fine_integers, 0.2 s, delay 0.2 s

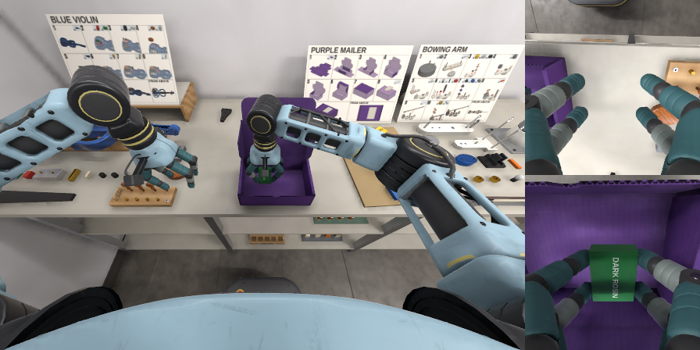R 450 -6 80, -1 -1 -100, 0 100 -1, 36, tips 18 -25 131, 19 27 131, -19 27 131, -19 -25 131. L 370 211 176, 0 -13 -99, 0 99 -13, 50, tips 19 33 131, 19 -33 131, -19 -33 131, -19 33 131. Base. Head 0 55. Camera 126 2 541, 57 0 -82, 0 -100 0
45045,-630,8026,-41,-31324,207,3604,1839,-2502,13052,1857,2722,13098,-1857,2677,13101,-1857,-2550,13077,36968,21052,17555,22,-31340,2105,5018,1885,3326,13129,1857,-3312,13085,-1857,-3332,13082,-1857,3267,13106,0,0,0,14,9591

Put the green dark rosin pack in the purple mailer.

45359,-349,2302,-2,-31425,60,2149,1838,-1035,12611,1857,389,12329,-1857,381,12329,-1857,-295,12337,36956,20969,17575,22,-31341,2103,5027,1881,3323,13133,1857,-3378,13163,-1857,-3280,13116,-1857,3302,13110,0,-3,-2,19,9587
